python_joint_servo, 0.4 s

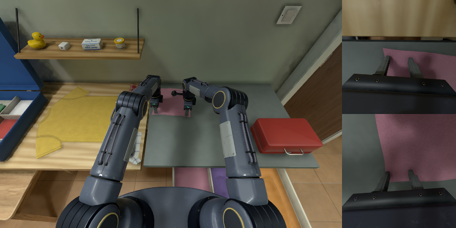R joints -5 77 4 46 -28 62 -64, 651 -102 795, 0 0 -100, 100 -9 0, 46. L joints -15 83 -25 36 5 66 93, 670 94 797, 0 0 -100, 100 -9 0, 45. Torso joints 529. Base. Head 0 52. Camera 50 0 1536, 61 0 -79, 0 -100 0
right.servo_j([-0.095, 1.341, 0.077, 0.800, -0.482, 1.088, -1.124])
right.gripper.move(0.046)
left.servo_j([-0.258, 1.449, -0.432, 0.621, 0.089, 1.152, 1.632])
left.gripper.move(0.045)
torso.move(0.529)
base.move(0.000, 0.000, 0.000)
head.move(0.000, 0.907)

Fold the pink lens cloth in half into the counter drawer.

right.servo_j([-0.091, 1.359, 0.076, 0.785, -0.482, 1.084, -1.128])
left.servo_j([-0.248, 1.469, -0.431, 0.600, 0.089, 1.151, 1.631])
head.move(-0.001, 0.907)
